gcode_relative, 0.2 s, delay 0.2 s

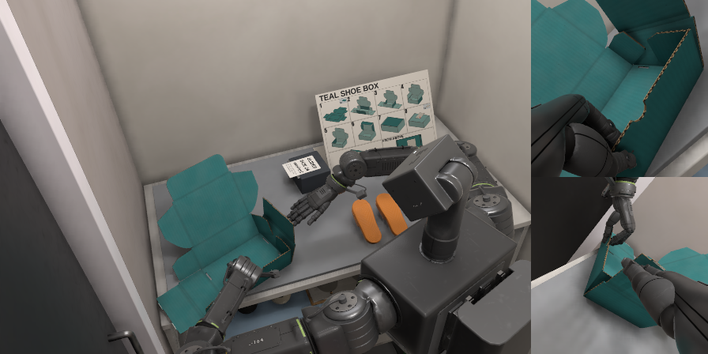R 484 -45 116, 4 14 -99, 22 96 15, 25, tips 47 87 63, 22 121 81, 4 129 86, -15 122 82, -33 103 72. L 467 222 68, 4 -2 -100, -93 36 -5, 0, tips 14 -33 104, 18 -44 106, 3 -39 104, -10 -35 100, -23 -39 92. Base. Camera -301 579 1203, 64 -38 -67, -57 -81 -9

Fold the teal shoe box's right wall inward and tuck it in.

T1 G91 G1 X-0.4 Y-0.4 Z0.2 A0.0 B0.0 C0.0 S26.1
T1 M100 (middle) 0.2 0.6 -1.1
T2 G91 G1 X1.3 Y-1.1 Z-6.1 A-0.5 B-1.0 C0.8 S0.0
T2 M100 (middle) 0.3 1.2 -1.0
